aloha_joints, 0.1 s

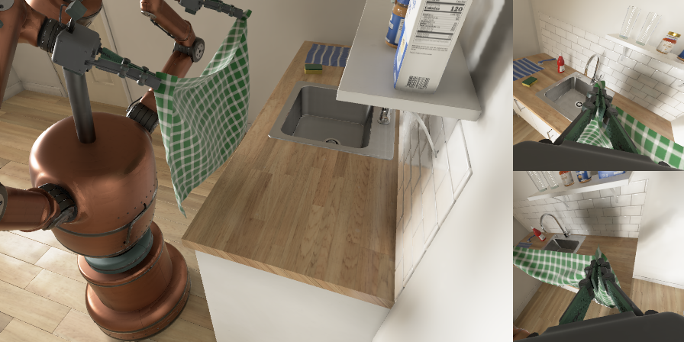R joints 156 70 -59 87 -73 95 39, 454 -66 1391, 74 40 -54, 48 -88 0, 2. L joints 157 101 -64 119 82 -116 -123, 451 455 1387, 86 36 -37, 39 -92 0, 2. Torso joints 177. Camera 895 -621 1721, -25 70 -67, 95 33 -1
[2.747, 1.769, -1.124, 2.083, 1.440, -2.018, -2.142, 0.02, 2.721, 1.215, -1.038, 1.521, -1.279, 1.658, 0.680, 0.02, 0.177]

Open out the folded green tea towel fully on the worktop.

[2.748, 1.768, -1.124, 2.083, 1.439, -2.019, -2.141, 0.03, 2.721, 1.216, -1.038, 1.521, -1.279, 1.658, 0.679, 0.00, 0.177]
